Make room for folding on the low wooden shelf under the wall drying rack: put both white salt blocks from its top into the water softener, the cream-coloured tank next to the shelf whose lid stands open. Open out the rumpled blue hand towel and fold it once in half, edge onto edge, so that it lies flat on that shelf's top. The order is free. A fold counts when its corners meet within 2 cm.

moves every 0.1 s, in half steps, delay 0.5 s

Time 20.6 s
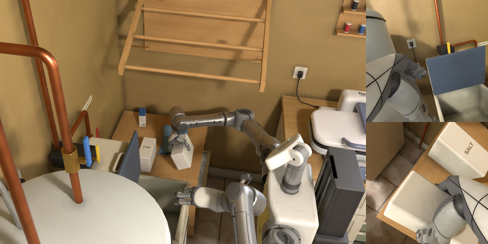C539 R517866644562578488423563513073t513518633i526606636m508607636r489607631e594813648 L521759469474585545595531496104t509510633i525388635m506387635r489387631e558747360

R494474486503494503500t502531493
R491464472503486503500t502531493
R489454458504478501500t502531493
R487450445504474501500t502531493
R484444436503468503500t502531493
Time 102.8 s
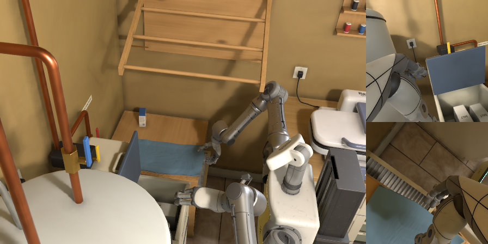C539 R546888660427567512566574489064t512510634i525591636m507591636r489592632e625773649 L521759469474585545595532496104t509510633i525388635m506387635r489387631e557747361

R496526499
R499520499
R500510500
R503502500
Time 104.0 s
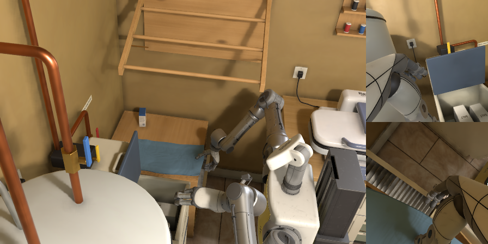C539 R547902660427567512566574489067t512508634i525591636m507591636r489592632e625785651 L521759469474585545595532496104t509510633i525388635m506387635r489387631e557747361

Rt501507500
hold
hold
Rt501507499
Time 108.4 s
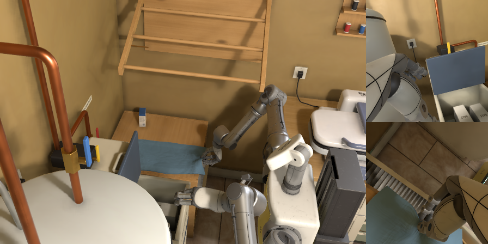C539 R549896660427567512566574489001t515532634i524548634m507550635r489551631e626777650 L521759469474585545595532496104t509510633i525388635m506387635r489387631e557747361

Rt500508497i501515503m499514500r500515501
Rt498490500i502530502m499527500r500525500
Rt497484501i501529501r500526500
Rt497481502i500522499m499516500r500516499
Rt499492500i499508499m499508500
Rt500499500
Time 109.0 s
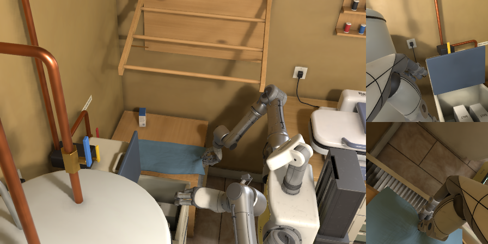C539 R549896660427567512566574489003t516535633i524553635m508554635r489558632e626777650 L521759469474585545595532496104t509510633i525388635m506387635r489387631e557747361

Ri500499500
hold
hold
hold
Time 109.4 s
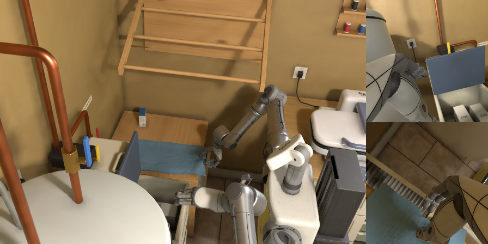C539 R549896660427567512566574489047t513518634i525583635m507579635r489582631e626778650 L521759469474585545595532496104t509510633i525388635m506387635r489387631e557747361

hold
hold
R500500500
hold
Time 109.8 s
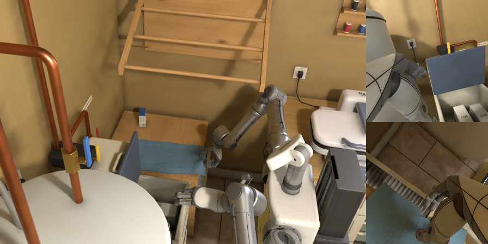C539 R549896660427567512566574489046t513520634i525582635m506582635r489582631e626778650 L521759469474585545595532496104t509510633i525388635m506387635r489387631e557747361

R499500499
hold
R500500497
R500500500
R500500500
hold
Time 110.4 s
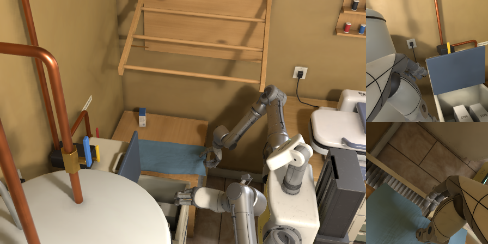C539 R549896660427567512566574489046t513520634i525582635m506582635r489582631e625778650 L521759469474585545595532496104t509510633i525388635m506387635r489387631e557747361

R500500497
hold
R500500500
hold
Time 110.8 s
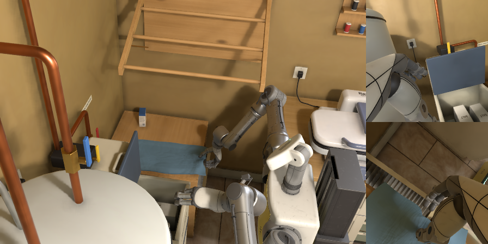C539 R548897660427567512566574489046t513520634i525582635m506582635r489582631e625779650 L521759469474585545595532496104t509510633i525388635m506387635r489387631e557747361

hold
hold
R490494487
R477494477
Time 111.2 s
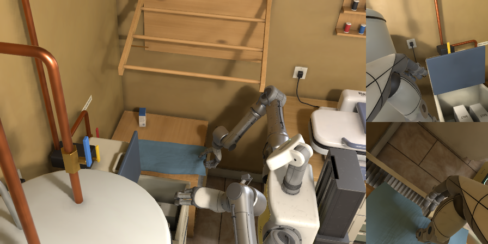C539 R548897660427567512566574489046t513520634i525582635m506582635r489582631e625779650 L521759469474585545595532496104t509510633i525388635m506387635r489387631e557747361

R476500476
R483508483
R490514490
R494516494
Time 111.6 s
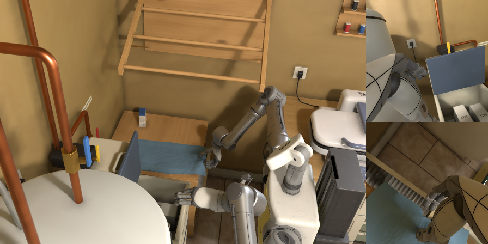C539 R547897659427567512566574489046t513520634i525582635m506582635r489582631e625780650 L521759469474585545595532496104t509510633i525388635m506387635r489387631e557747361

R499510496
R503502497
R510500499
R516500499
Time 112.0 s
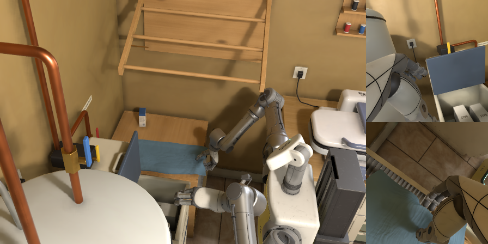C539 R543899655427567512566574488046t513520634i525582635m506582635r489582631e624784651 L521759469474585545595532496104t509510633i525388635m506387635r489387631e557747361

R520500497t501503499
R520498497
R518498499t501505499
R516498499
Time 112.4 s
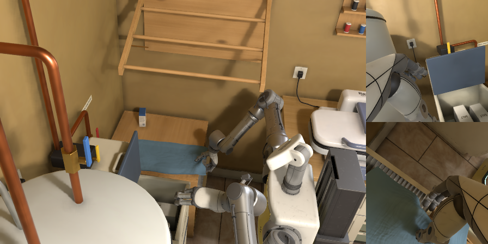C539 R543900655427567512566574489048t513518634i525582635m506582635r489582631e624785651 L521759469474585545595532496104t509510633i525388635m506387635r489387631e557747361

R511500497t501504500
hold
R501498499t501505500
hold
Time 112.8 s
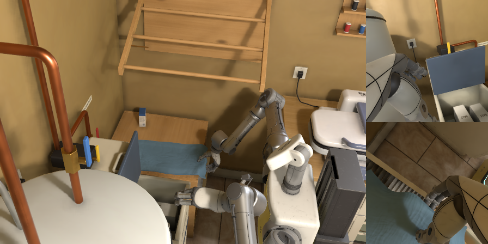C539 R547900655427567512566574489047t513518634i525582635m506582635r489582631e625783651 L521759469474585545595532496104t509510633i525388635m506387635r489387631e557747361

hold
Rt501505500
hold
hold
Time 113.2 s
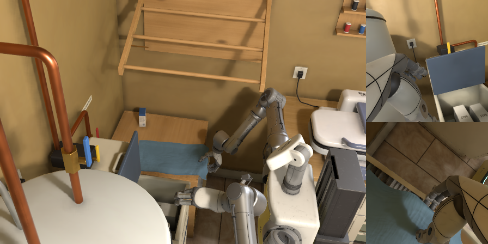C539 R549900655427567512566574488047t513518634i525582635m506582635r489582631e625783651 L521759469474585545595532496104t509510633i525388635m506387635r489387631e557747361

Rt501506500
hold
hold
hold
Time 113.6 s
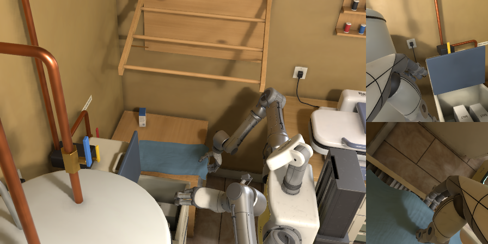C539 R548900655427567512566574489047t513519634i525582635m506582635r489582631e625782651 L521759469474585545595532496104t509510633i525388635m506387635r489387631e557747361

Rt501505499
hold
hold
R499490501500496500500i500499500m500499500r500499500
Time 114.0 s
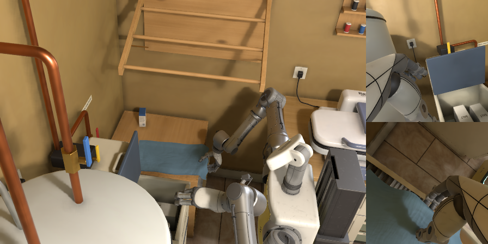C539 R548900655427567512566574489046t513520635i525582635m506582635r489582631e625782651 L521759469474585545595532496104t509510633i525388635m506387635r489387631e557747361

R497482506500494500500t500502500i500495500m500495500r500496500
R496482516500494500500i500492500m500492500r500492500
R497488523500494500500t500498500i500490500m500490500r500490500
R500490523500494500500i500495500m500495500r500495500
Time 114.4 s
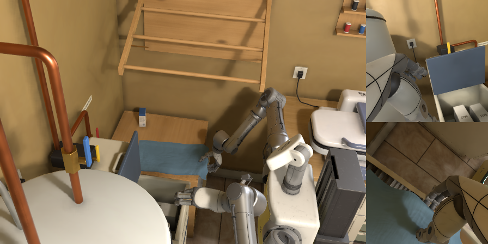C539 R548900655427567512566574489046t513519634i525582635m506582635r489582631e625782651 L521759469474585545595532496104t509510633i525388635m506387635r489387631e557747361

R501490518503494500500t500499500i500495500m500495500r500495500
R504490510t501508499i500497499m500498499r500495500
R507490504500498500500t502523495i499489497m500494498r500495500
R506490500t500502500i500499500m500499500r500499500
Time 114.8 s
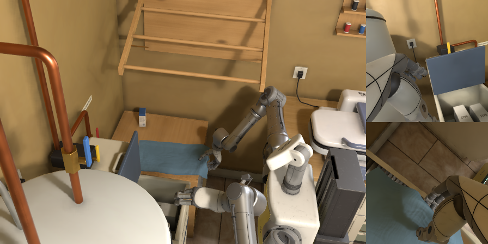C539 R548898658426567509566574491036t514522634i525574635m506574635r489574631e625780650 L521759469474585545595532496104t509510633i525388635m506387635r489387631e557747361

R504490499t500498501
R504494499t499496503
R503496497t500502501r500501500
hold
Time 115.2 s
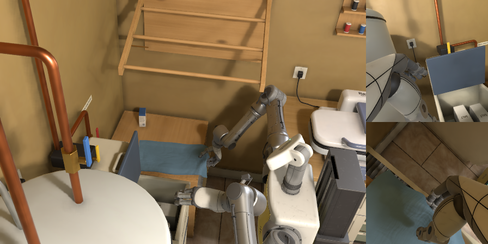C539 R548896660426567507567574494023t515529633i524567634m506569634r489568631e625778650 L521759469474585545595532496104t509510633i525388635m506387635r489387631e557747361

Rt501514496i499491498m500494499r500496500
Rt500502500i500499500m501500500r499500500
Ri500501500m500501500r500501500
hold
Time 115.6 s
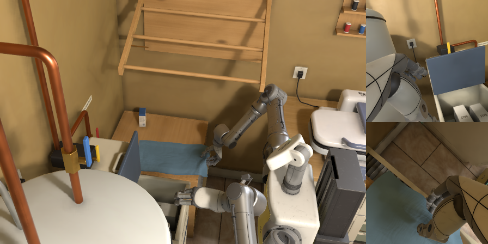C539 R549895660426567507567574494023t515530634i525569635m506569635r489569631e626776650 L521759469474585545595532496104t509510633i525388635m506387635r489387631e557747361

hold
hold
hold
hold
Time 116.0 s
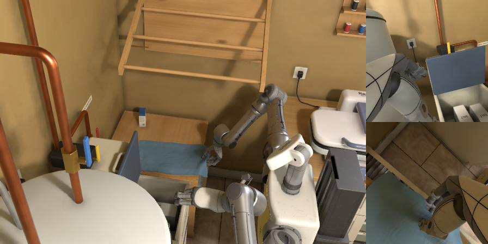C539 R549895660426567507567574494016t516535634i524566635m507567635r488568631e626776650 L521759469474585545595532496104t509510633i525388635m506387635r489387631e557747361

hold
R503502500t500498500i500501500m500501500r500501500
R504508499t499495500i500505500m500505500r500504500
R504510499t499492500i500508500m500508500r500508500
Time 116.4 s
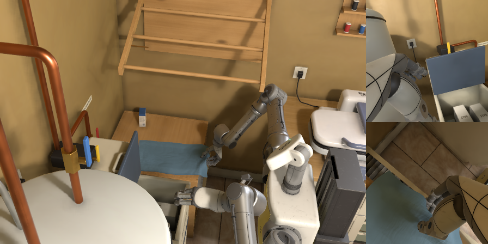C539 R549895660426567507567574494019t516533634i525568635m506569635r489570631e626776650 L521759469474585545595532496104t509510633i525388635m506387635r489387631e557747361

R501510499t498490500i500511500m500510500r500510500
R500510500t498489499i500511500m500511500r500511500
R496508501i500509500m500508500r500508500
R493506501t499495500m500505500
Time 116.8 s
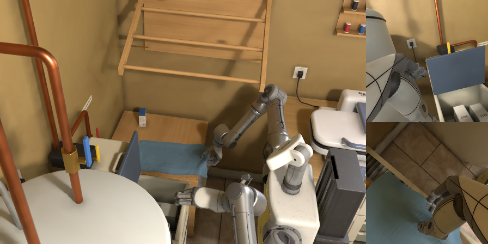C539 R549896660426567507567574494023t515531634i525570635m506570635r489571631e626777650 L521759469474585545595532496104t509510633i525388635m506387635r489387631e557747361

R489504503
R486502503
R484500501
R486498503
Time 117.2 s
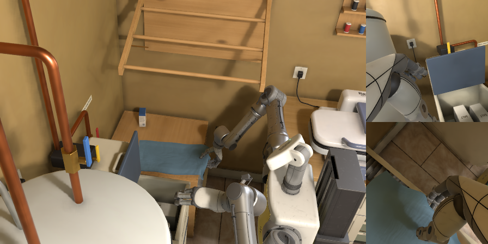C539 R549899660426567507567574494048t513519634i525583635m506583635r489583631e625780650 L521759469474585545595532496104t509510633i525388635m506387635r489387631e557747361

R489498503
R494498500
hold
hold
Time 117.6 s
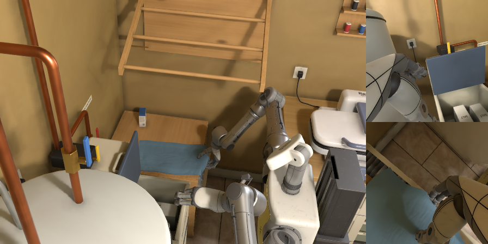C539 R546900661426567507566574494052t513517634i525585635m506585635r489585631e624782651 L521759469474585545595532496104t509510633i525388635m506387635r489387631e557747361

R504494499t501505500i500497500m500497500r500496500
R507492499t501506500i500496500m500495500r500495500
R508488497t501506500i500495500r500495500
R507486496t501505500i500496500m500495500r500495500
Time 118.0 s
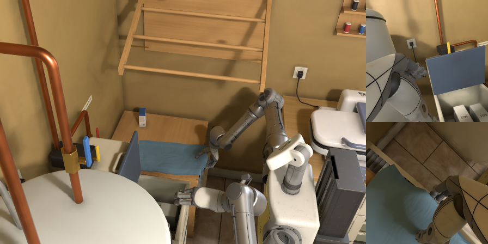C539 R544900662426567507567574494052t513517634i525585635m506585635r489585631e624783651 L521759469474585545595532496104t509510633i525388635m506387635r489387631e557747361

R506484497t501504500i500496500m500495500r500495500
R507484499t501504500i500496500m500495500r500495500
R507486499t501504500i500496500m500495500r500495500
R508488497t501504500i500496500m500495500r500495500
R510488499t501504500i500496500m500495500r500495500
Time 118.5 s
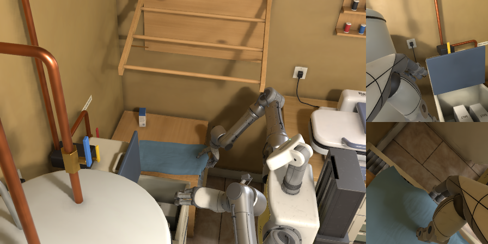C539 R545898661426567507567574494041t514523634i525581635m506580635r489580631e624781650 L521759469474585545595532496104t509510633i525388635m506387635r489387631e557747361

R510490499t501504500i500496500m500495500r500495500
R508492497t501504500i500496500m500495500r500495500
R507492496t501504500i500496500m500495500r500494500
R507494499t501504500i500496500m500495500r500494500
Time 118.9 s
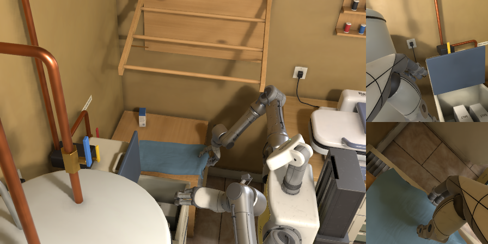C539 R547895661426567507566574494031t515528634i524576635m506574635r489574631e625778650 L521759469474585545595532496104t509510633i525388635m506387635r489387631e557747361

R507496499t501504500i500496500m500495500r500494500
R508498497t501504500i500496500m500495500r500494500
R508498497t501504500i500496500m500495500r500494500
R507498499t501504500i500496500m500495500r500494500
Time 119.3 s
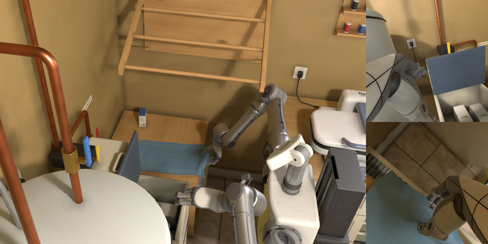C539 R548894661426567507567574494021t516532634i524571635m506567635r489567632e626775649 L521759469474585545595532496104t509510633i525388635m506387635r489387631e557747361

R507498499t501504500i500496500m500495500r500494500
Rt501505500i500496500m500494500r500494500
Rt501506500i500495500m500494499
Ri500495500m500493499
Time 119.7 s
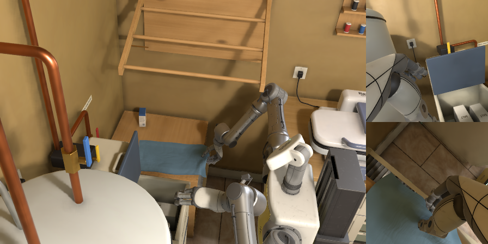C539 R550894661426567507567574494010t516537634i525566635m506561635r489560632e626774649 L521759469474585545595532496104t509510633i525388635m506387635r489387631e557747361

Rt501503499i500494500
Ri500493499m500496498
Ri500492499
Rt501509498i499497499m500496498
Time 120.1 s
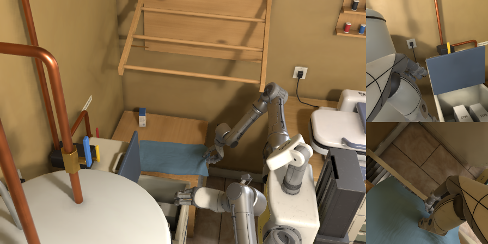C539 R551894661426567507567574494006t516538635i525562636m506557637r489552632e626774649 L521759469474585545595532496104t509510633i525388635m506387635r489387631e557747361

Rt502514497i498496498m499494498
Rt502518495i498494497m499493497
Rt502519494i498492496m499492496
Rt502518494i499492497
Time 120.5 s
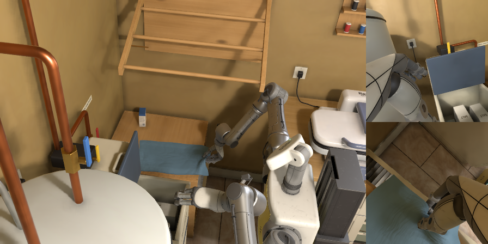C539 R551894661426567507567574494004t516536636i525557636m507555637r489551632e626774649 L521759469474585545595532496104t509510633i525388635m506387635r489387631e557747361

Rt502518494
Rt502518494
Rt502518494i498492497
Rt502518494
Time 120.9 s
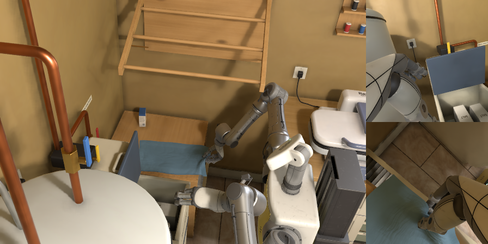C539 R551894661426567507567574494003t516538636i525557636m507556637r489551632e626774649 L521759469474585545595532496104t509510633i525388635m506387635r489387631e557747361

Rt502518495
Rt502518495
Rt502518494
Rt502518494
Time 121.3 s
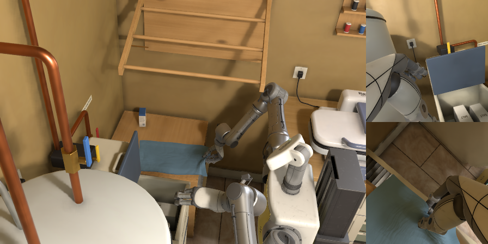C539 R551894661426567507567574494003t516538636i526557636m507556637r489551632e626774649 L521759469474585545595532496104t509510633i525388635m506387635r489387631e557747361

Rt502518494
Rt502518494
Rt502518495
R499492499t502518495
R496480499t502518494
R490466499t502518494
R483460500t502518494
R476462501t502518494
R463468503t502518494
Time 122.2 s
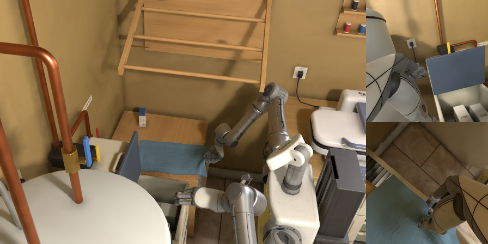C539 R551893661426567507567574494003t516538636i526557636m507556637r489551632e626774649 L521759469474585545595532496104t509510633i525388635m506387635r489387631e557747361

R455476503t502518494
R449482503t502518495
R445484504t502518495
R445484504t502518494
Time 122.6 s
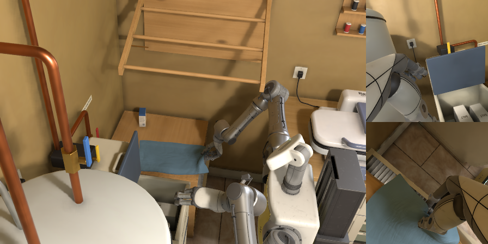C539 R547886661426567507566574494003t516538636i526557636m507556637r489551632e626770648 L521759469474585545595532496104t509510633i525388635m506387635r489387631e557747361

R445484504t502518494
R445486504501500501500t502518494
R445490504504500501500t502518494
R445492504506500503500t502518494
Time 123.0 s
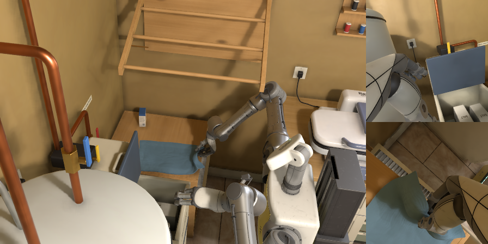C539 R536882662426567506567574494003t516538636i526557636m507556637r489551632e623774649 L521759469474585545595532496104t509510633i525388635m506387635r489387631e557747361

R443492503t502518494
R443496503506500503500t502518495
R443498503507500504500t502518494e462534501
R446498503507502504500t502518494
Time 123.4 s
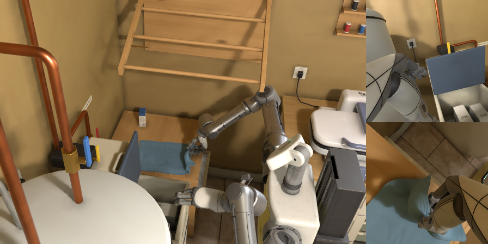C539 R524880663426567507567574495003t516538636i526557636m507556637r489551632e618782651 L521759469474585545595532496104t509510633i525388635m506387635r489387631e557747361

R446496503507500504500t502518494
R446498503507500504500t502518494
R446496503506500503500t502518494
R452498503506500503500t502518494
